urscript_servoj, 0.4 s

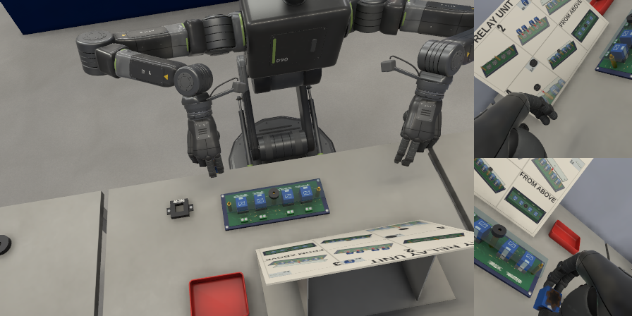R joints 146 75 -119 135 74 -73 62, 428 -280 108, 7 1 -100, 100 -1 7, 23, tips 15 26 124, 24 64 125, 6 65 125, -10 42 57, -22 42 51. L joints 108 59 -77 121 82 -75 39, 472 183 121, 0 -1 -100, -91 42 -1, 67, tips 15 -6 124, 24 -88 125, 7 -88 126, -10 -40 66, -21 -39 60. Torso joints 188. Base. Camera 940 -235 923, -54 1 -84, 14 99 -8
servoj([2.5443, 1.3176, -2.0752, 2.3485, 1.2928, -1.2701, 1.0821]) # right
rq_move(193) # right
set_thumb([0.015, 0.026, 0.124]) # right
set_index([0.024, 0.064, 0.125]) # right
set_middle([0.006, 0.065, 0.125]) # right
set_ring([-0.010, 0.042, 0.057]) # right
set_little([-0.022, 0.042, 0.051]) # right
servoj([1.8797, 1.0360, -1.3475, 2.1049, 1.4256, -1.3136, 0.6769]) # left
rq_move(76) # left
set_thumb([0.015, -0.006, 0.124]) # left
set_index([0.024, -0.088, 0.125]) # left
set_middle([0.007, -0.088, 0.126]) # left
set_ring([-0.010, -0.040, 0.066]) # left
set_little([-0.021, -0.039, 0.060]) # left
set_torso([0.188])
set_base([0.000, 0.000, 0.0000])

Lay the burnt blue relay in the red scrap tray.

servoj([2.4626, 1.4391, -2.0747, 2.1437, 1.2219, -1.1136, 0.7994]) # right
rq_move(233) # right
set_thumb([0.017, 0.041, 0.121]) # right
set_index([0.023, 0.055, 0.123]) # right
set_middle([0.006, 0.059, 0.123]) # right
set_ring([-0.011, 0.043, 0.056]) # right
